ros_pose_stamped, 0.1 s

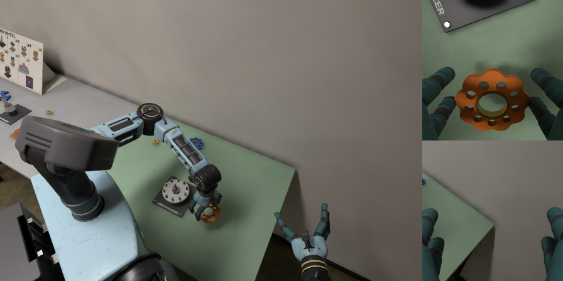R 518 -278 314, 66 72 -20, 72 -55 42, 112, tips 19 -66 131, 19 66 131, -19 66 131, -19 -66 131. L 381 3 88, 0 6 -100, 99 11 1, 80, tips 19 48 131, 19 -48 131, -19 -50 131, -19 50 131. Base. Camera 98 -368 997, 42 52 -75, 80 -60 3
right_pose: {position: {x: 0.5177, y: -0.2776, z: 0.3137}, orientation: {x: -0.622, y: -0.461, z: -0.621, w: 0.121}}
right_gripper: {position: 0.1117}
right_thumb: {thumb_x: 0.0186, thumb_y: -0.0659, thumb_z: 0.1311}
right_index: {index_x: 0.0186, index_y: 0.0658, index_z: 0.1312}
right_middle: {middle_x: -0.0186, middle_y: 0.0658, middle_z: 0.1312}
right_ring: {ring_x: -0.0186, ring_y: -0.0658, ring_z: 0.1312}
left_pose: {position: {x: 0.3809, y: 0.0032, z: 0.0875}, orientation: {x: -0.667, y: -0.745, z: -0.021, w: 0.018}}
left_gripper: {position: 0.0795}
left_thumb: {thumb_x: 0.0186, thumb_y: 0.0481, thumb_z: 0.1308}
left_index: {index_x: 0.0186, index_y: -0.0476, index_z: 0.1308}
left_middle: {middle_x: -0.0186, middle_y: -0.0501, middle_z: 0.1307}
left_ring: {ring_x: -0.0186, ring_y: 0.0501, ring_z: 0.1309}
base: {forward: 0.0000, left: 0.0000, turn_left: 0.000}

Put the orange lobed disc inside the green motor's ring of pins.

right_pose: {position: {x: 0.5176, y: -0.2773, z: 0.3139}, orientation: {x: -0.623, y: -0.461, z: -0.621, w: 0.120}}
right_thumb: {thumb_x: 0.0186, thumb_y: -0.0658, thumb_z: 0.1312}
right_index: {index_x: 0.0186, index_y: 0.0657, index_z: 0.1312}
right_middle: {middle_x: -0.0186, middle_y: 0.0657, middle_z: 0.1312}
right_ring: {ring_x: -0.0186, ring_y: -0.0657, ring_z: 0.1312}
left_pose: {position: {x: 0.3657, y: 0.0517, z: 0.1176}, orientation: {x: -0.630, y: -0.776, z: -0.015, w: 0.016}}
left_gripper: {position: 0.0797}
left_thumb: {thumb_x: 0.0186, thumb_y: 0.0483, thumb_z: 0.1307}
left_index: {index_x: 0.0186, index_y: -0.0480, index_z: 0.1308}
left_middle: {middle_x: -0.0186, middle_y: -0.0381, middle_z: 0.1317}
left_ring: {ring_x: -0.0186, ring_y: 0.0381, ring_z: 0.1319}
